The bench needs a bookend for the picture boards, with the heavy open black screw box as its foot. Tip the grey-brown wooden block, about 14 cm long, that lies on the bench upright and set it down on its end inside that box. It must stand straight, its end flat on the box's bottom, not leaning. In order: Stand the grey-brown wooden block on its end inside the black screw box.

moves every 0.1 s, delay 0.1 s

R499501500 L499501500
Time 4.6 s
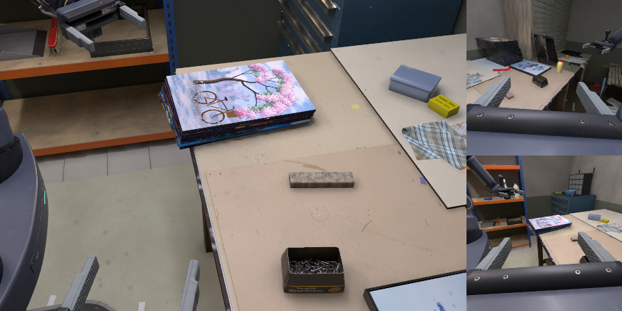C542 R476617333510507599599494490110e420555291 L446612462571507430430503429110e373544474

R499501500 L503503499500499501500
L510505497501498501496
L522508493501495503500
L535515490502492505491
L544519488502491506500
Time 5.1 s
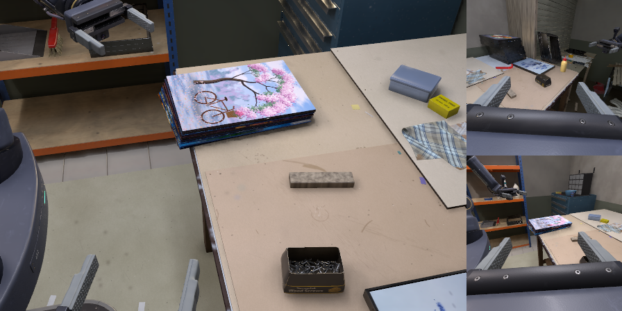C542 R476617333510507599599494490110e420555291 L453614460574510434433501426103e373544474

L546522487502490506492
L547523486502490507500
L547525486503490507493
L547525487503490507500
L546525487503489506493
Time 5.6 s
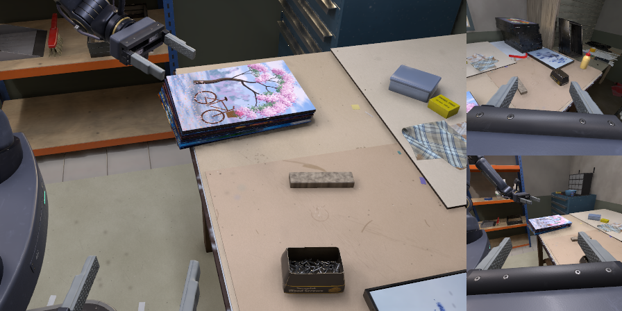C542 R476617333510507599599494490110e420555291 L478625453582522447446497416086e383548481

L545526487502489506500
L545527486502490506495
L543527487503491507500
L542528487503490507500
L542530488503490507500
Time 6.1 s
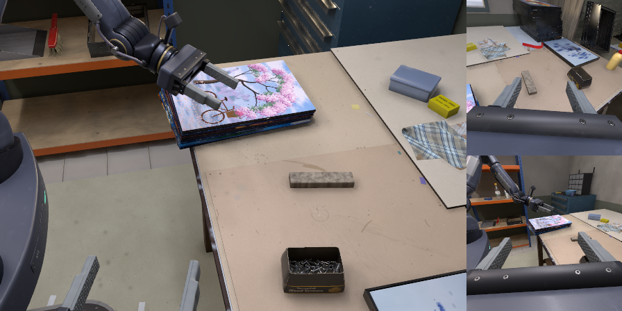C542 R476617333510507599599494490110e420555291 L502638446587533463462496408074e404557485

L542531489503490506500
L542533490503489507500
L540534491503489507503e545513457
L537534492503489507500e542511445
L534534494502489507500e539510425
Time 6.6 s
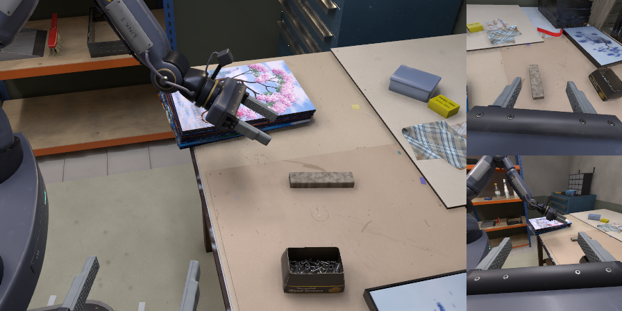C542 R476617333510507599599494490110e420555291 L524655440587546480479496402074e428564471

L531533496502489507495e534514411
L529532497503489507500e528522409
L524526499504490505500e519526426
L516519501503492504505e511522450
L508511502502495502500e505514472
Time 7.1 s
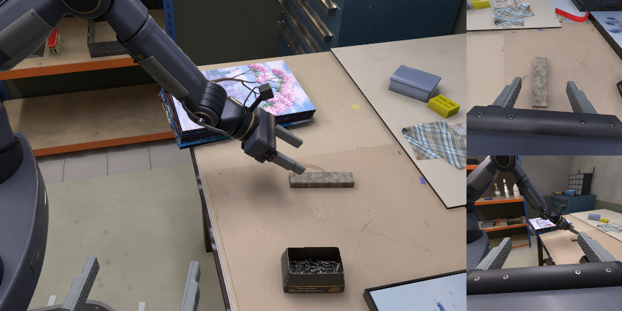C542 R476617332510507599599494490110e420555291 L539671437583556497497499400072e445574432

L503505502e502506488
L500502501500499500500e501502496
hold
hold
hold
hold
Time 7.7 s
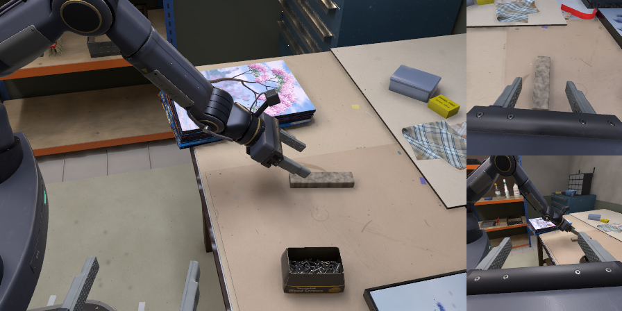C542 R476617332510507599599494490110e420555291 L540673438582557500500500400072e446578425

hold
hold
L498501502
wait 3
L503507501e503507497
L507514502e507516493
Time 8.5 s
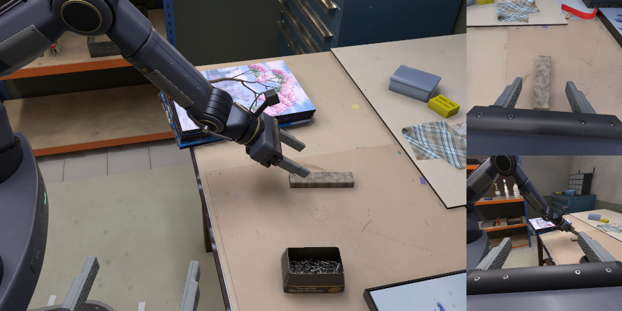C542 R476617332510507599599494490110e420555291 L540673438582557500500500400072e446578425

L513522503e511526490
L517525502e512531488
L516524501e511531489
L513519500e508526491
L508513501e505518495
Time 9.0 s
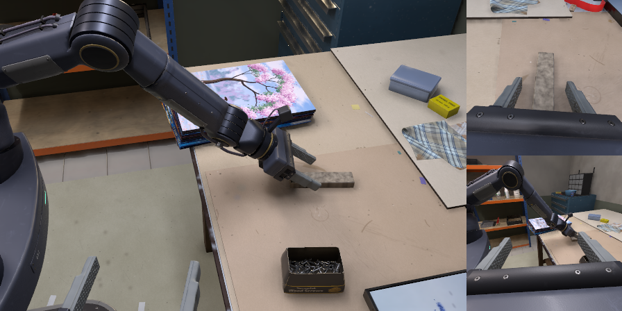C542 R476617332510507599599494490110e420555291 L548684439582558500500500400072e451591420

L504509501e503512496
L501504501
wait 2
L499500501500500500460
L499500501500500500460
L499500501500500500460
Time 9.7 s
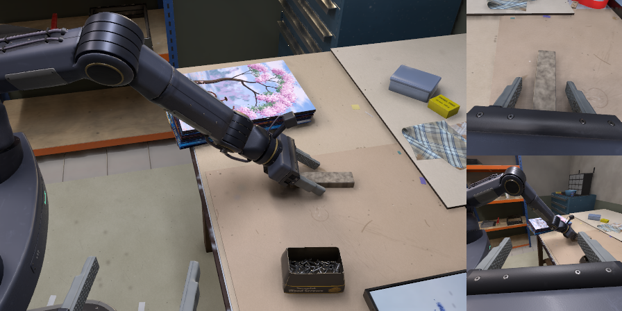C542 R476617332510507599599494490110e420555291 L550687439582558500500500400072e453596418

hold
L499501500500500500460
L499501500500500500460
L499500500500500500465
hold
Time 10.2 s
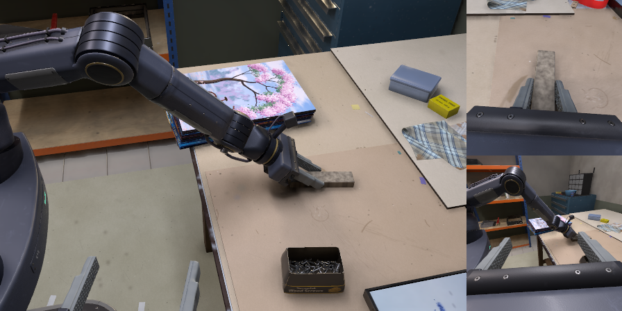C542 R476617332510507599599494490110e420555291 L550687439582558500500500400035e453596418

hold
hold
L499499501
L499491501
L499481499501501499500
L498469496504504499500
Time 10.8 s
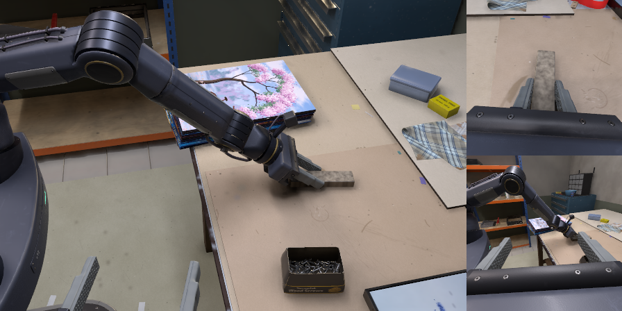C542 R476617332510507599599494490110e420555291 L550686439582558500500500400034e452595419

L497462493507507500500
L498467493507507500500
L498479495506506500500
L498491498
L499496500501502500500
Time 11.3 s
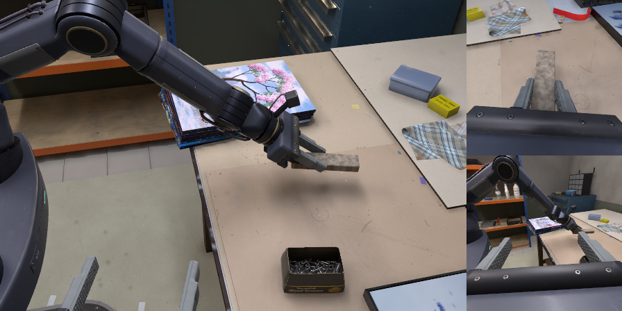C542 R476617332510507599599494490110e420555291 L549671436582557498491510401034e448583420

hold
L499501501500500500500
hold
L498499499502502500500
L497497499505505500500
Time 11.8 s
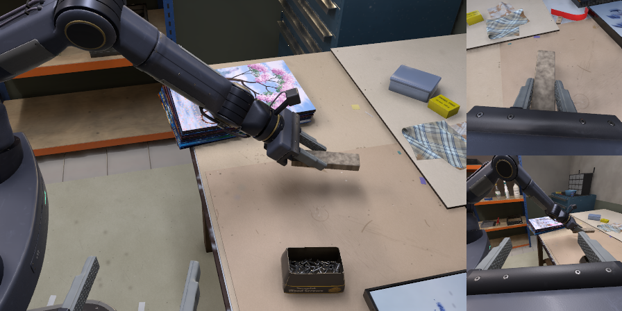C542 R476617332510507599599494490110e420555291 L549670436582558498489511401034e447582420

L497494495511511500500
L497492491515515500500
L497489487519519500500
L496488484521521500500
L495489481522522500500
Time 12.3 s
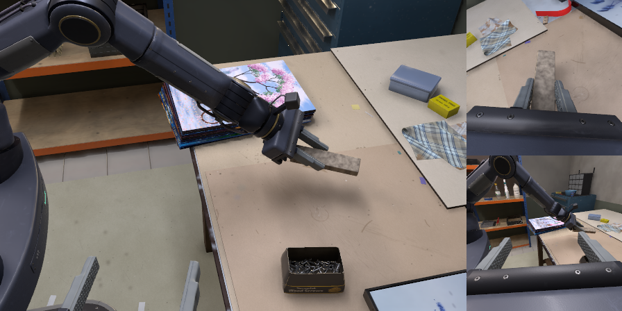C542 R476617332510507599599494490110e420555291 L548666432580559493469532410034e446579420

L494489480522523500500
L494489478522523500500
L493490477522523500500e492492491
L493491476522523500500
L493492475522522500500
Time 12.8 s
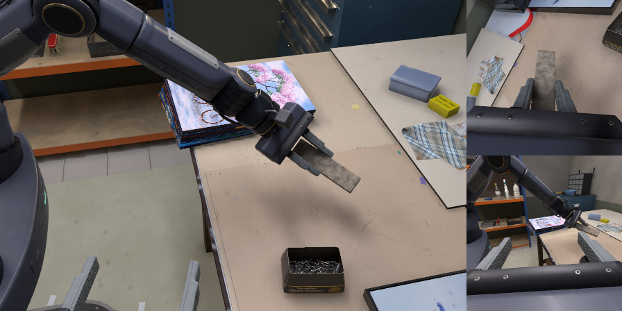C542 R476617333510507599599494490110e420555291 L546660421576564485439561449034e442574416

L493492475522522500500
L493493474523522500500
L493494474523522500500
L493495474523522500500
L492496475522522500500e490508473
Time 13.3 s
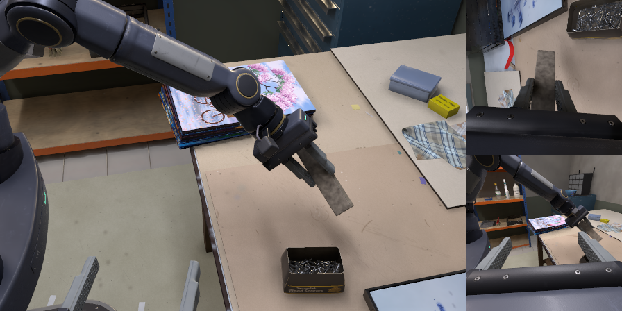C542 R476617332510507599599494490110e420555291 L543656407569570483429571505034e437573406

L493496474522523500500
L493497475522522500500
L493497476522522500500
L493498477522522500500
L494499477523523501500
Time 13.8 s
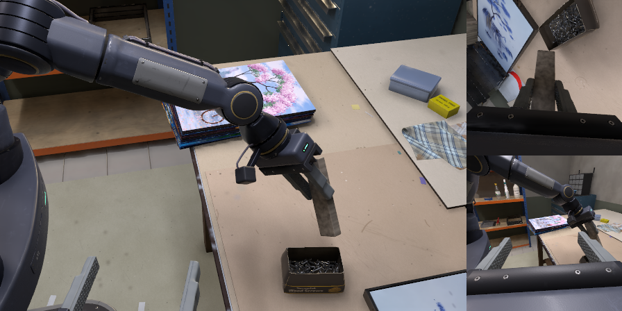C542 R476617332510507599599494490110e420555291 L540654393563577487442557559034e432577394

L494500478523522500500
L494501480523523500500
L495502481522522500500
L496503484521521500500e496512487
L496503488518518500500e497511489
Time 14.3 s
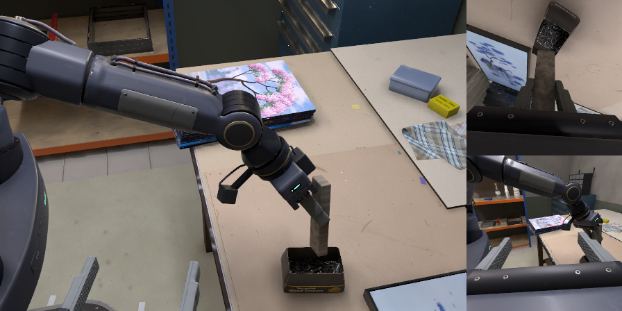C542 R476617332510507599599494490110e420555291 L537654382558581495474524594034e429582385

L497502492514515500500e498508493
L497502495510510500500
L498501497506506500500
hold
hold
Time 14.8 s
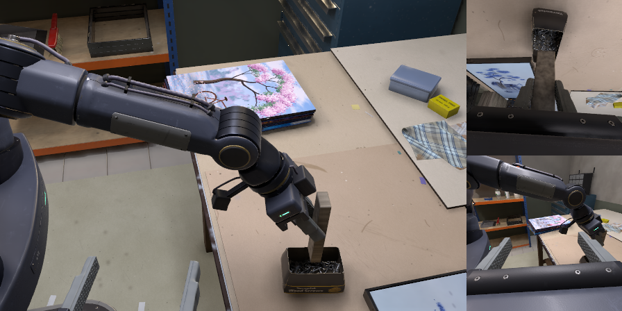C542 R476617332510507599599494490110e420555291 L536655377557582501498501600034e427586381

hold
L500509500
L502518500
L506525500
L510525501500501499500
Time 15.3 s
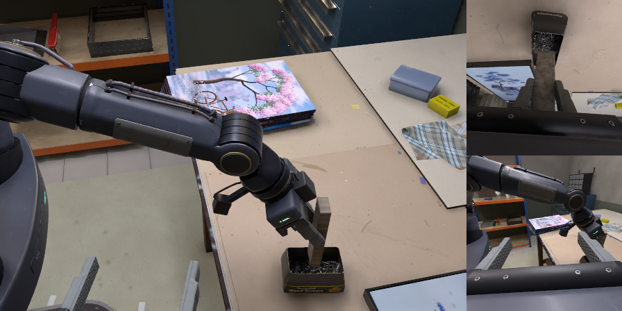C542 R476617332510507599599494490110e420555291 L537659377557582501498500600034e428588381

L510523501
L507517501
L498509503
L488504504
L480501502
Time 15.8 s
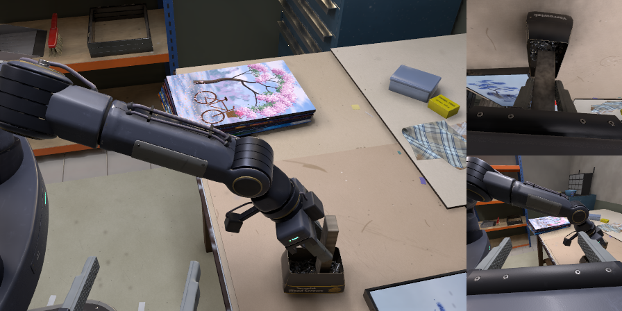C542 R476617332510507599599494490110e420555291 L541669377557582501499500600034e433595383

L478502500
L485501498
L495502496
L508501496
L517501498
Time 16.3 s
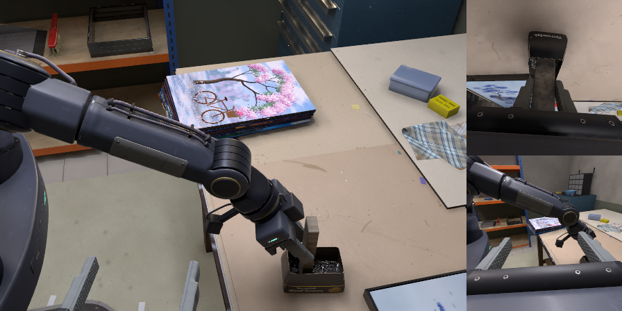C542 R476617332510507599599494490110e420555291 L534669377558582501499500600035e428590380

L519502502
L515501505
L502502506
L490501505
L481501503e486490490
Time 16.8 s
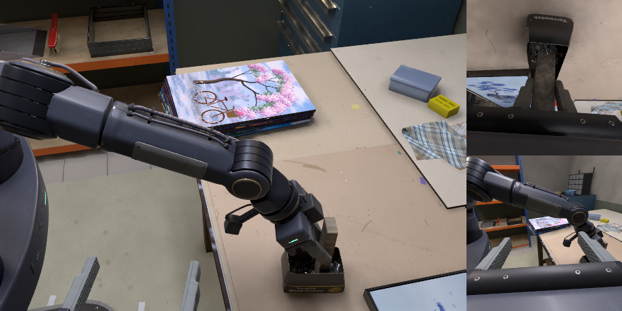C542 R476617333510507599599494490110e420555291 L541670377557582500499500600035e433595383

L478501500e484490489
L484501497
L495502496
L508502496
L517502498
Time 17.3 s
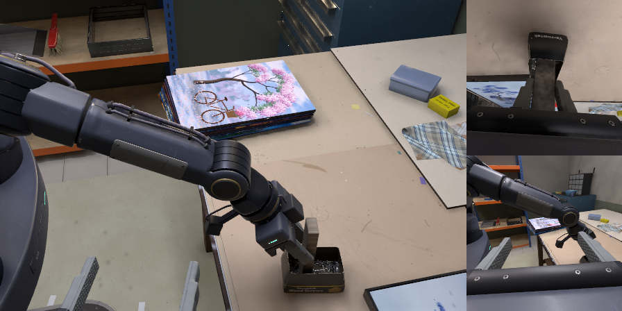C542 R476617332510507599599494490110e420555291 L534670376558582501499500600035e428591379

L519502502
L515503505
L503502507
L491503506
L482503504
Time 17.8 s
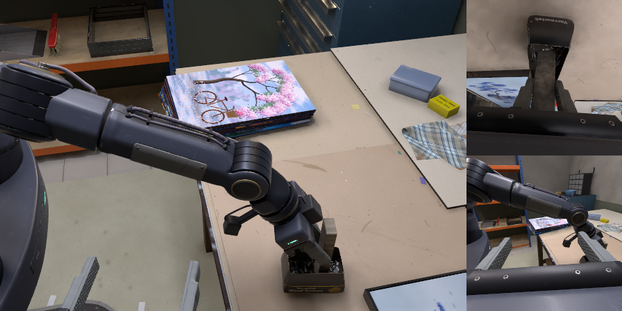C542 R476617332510507599599494490110e420555291 L540670377557582500499500600035e433596382

L478503500
L484503498
L494503496
L507503497
L516503498
